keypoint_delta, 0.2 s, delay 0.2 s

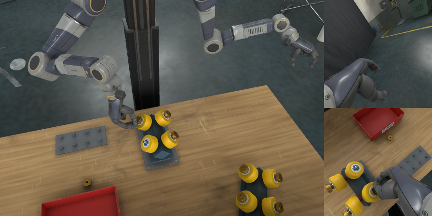R -99 747 577, 68 71 17, -56 65 -51, 0, tips 28 55 116, 22 59 124, 4 57 124, -10 43 56, -22 42 51. L 664 788 945, 21 97 -14, -94 24 26, 62, tips 15 -8 124, 24 -85 125, 6 -85 125, -10 -40 67, -21 -39 59. Base. Camera 870, 0 76 65, 100 0 0

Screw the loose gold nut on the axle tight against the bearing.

R504499504501498503501498503t492513493i498484494m501484493r500500500l500500500 L501501500495500501503499499t500500500i500501500m500500500r500500500l500500500 B500500500
